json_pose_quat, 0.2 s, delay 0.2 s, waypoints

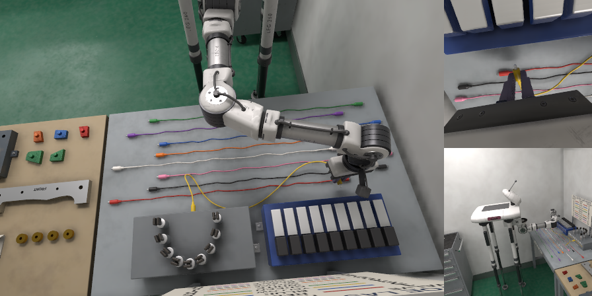R 701 383 65, 7 1 -100, 28 -96 1, 13. Base. Camera 945 106 824, -38 -10 -92, -10 99 -6
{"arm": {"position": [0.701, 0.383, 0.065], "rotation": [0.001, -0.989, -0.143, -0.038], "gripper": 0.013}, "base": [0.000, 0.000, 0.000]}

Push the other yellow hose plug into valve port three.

{"arm": {"position": [0.726, 0.386, 0.054], "rotation": [0.002, -0.995, -0.095, -0.035], "gripper": 0.000}}
